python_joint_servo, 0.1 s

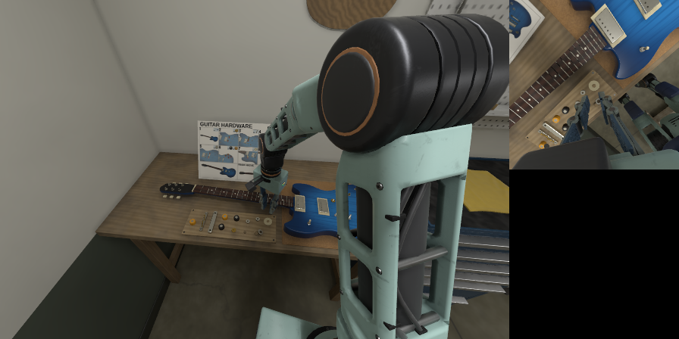R joints -32 23 -3 113 1 44 48, 412 214 130, 0 -1 -100, -34 -94 0, 24. Torso joints 424. Base. Head 15 42. Camera 1 157 687, 72 19 -67, 26 -97 0
arm.servo_j([-0.563, 0.395, -0.058, 1.980, 0.022, 0.767, 0.840])
arm.gripper.move(0.024)
torso.move(0.424)
base.move(0.000, 0.000, 0.000)
head.move(0.262, 0.733)

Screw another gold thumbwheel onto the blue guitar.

arm.servo_j([-0.606, 0.396, -0.014, 1.979, 0.010, 0.765, 0.811])
